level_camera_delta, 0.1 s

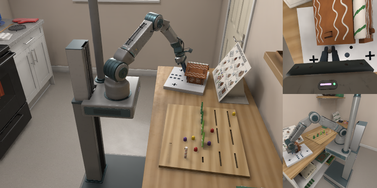R 319 914 1722, 34 93 -13, -34 -1 -94, 11. Base. Camera 984, -1 55 84, 100 1 0

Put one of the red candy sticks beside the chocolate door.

R500500500500500500517 B500500500
